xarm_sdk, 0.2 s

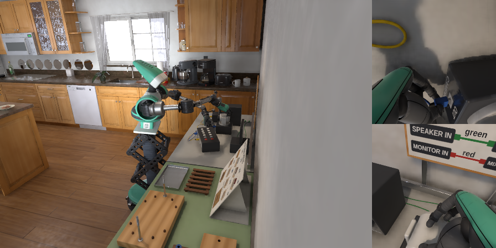R 655 114 187, 11 49 -86, 97 -22 0, 45, tips 16 9 125, 20 51 124, 4 89 126, -13 82 121, -28 67 109. L 556 148 46, 42 -90 -7, 8 -3 100, 0, tips 17 -36 124, 18 -56 126, 7 -45 63, -10 -43 56, -22 -41 51. Base. Camera 411 -1849 899, -5 92 -38, 100 4 -3
right.set_servo_cartesian([655.4, 114.0, 187.5, -179.9, -30.2, 77.1])
right.set_gripper_position(401)
right.move_thumb(16.3, 9.5, 124.6)
right.move_index(20.4, 50.7, 123.8)
right.move_middle(4.1, 88.7, 125.7)
right.move_ring(-12.7, 82.3, 121.3)
right.move_little(-28.0, 67.0, 109.3)
left.set_servo_cartesian([555.6, 148.1, 46.4, 93.8, 3.5, 25.4])
left.set_gripper_position(0)
left.move_thumb(17.0, -35.6, 123.9)
left.move_index(17.6, -56.4, 125.5)
left.move_middle(6.7, -44.7, 63.1)
left.move_ring(-10.0, -43.0, 55.6)
left.move_little(-21.6, -41.4, 50.8)
base.move(0.0, 0.0, 0.0)

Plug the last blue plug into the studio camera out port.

right.set_servo_cartesian([656.8, 114.8, 183.3, -179.9, -30.1, 77.0])
right.set_gripper_position(268)
right.move_thumb(15.2, 18.0, 124.4)
right.move_index(20.3, 52.0, 124.3)
right.move_middle(4.2, 83.8, 125.4)
right.move_ring(-12.7, 81.0, 121.4)
right.move_little(-27.9, 67.1, 109.3)
left.set_servo_cartesian([559.1, 148.0, 46.4, 96.4, 2.7, 25.5])
left.move_thumb(19.8, -57.5, 114.9)
left.move_index(20.0, -34.2, 115.4)
left.move_middle(6.7, -44.7, 63.0)
left.move_ring(-10.3, -42.5, 55.9)
left.move_little(-21.2, -41.4, 50.9)
base.move(0.1, 0.1, 0.0)
